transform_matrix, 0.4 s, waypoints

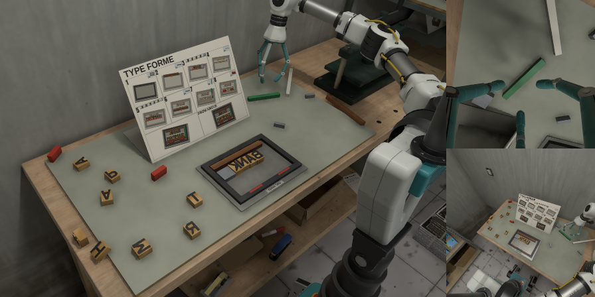R 681 -283 100, -8 19 -98, -98 17 11, 60, tips 0 -37 200, 32 18 200, -31 18 200. Base. Camera -117 706 854, 53 -52 -67, -66 -75 5
matrix: -0.190 -0.979 -0.081 0.681 -0.967 0.172 0.188 -0.283 -0.170 0.114 -0.979 0.100; gripper: 0.060; thumb: 0.000 -0.037 0.200; index: 0.032 0.018 0.200; middle: -0.031 0.018 0.200
base: 0.000 0.000 0.000

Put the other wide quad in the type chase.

matrix: -0.488 -0.873 -0.010 0.720 -0.844 0.470 0.259 -0.268 -0.221 0.135 -0.966 0.094; thumb: 0.000 -0.036 0.200; middle: -0.030 0.018 0.199
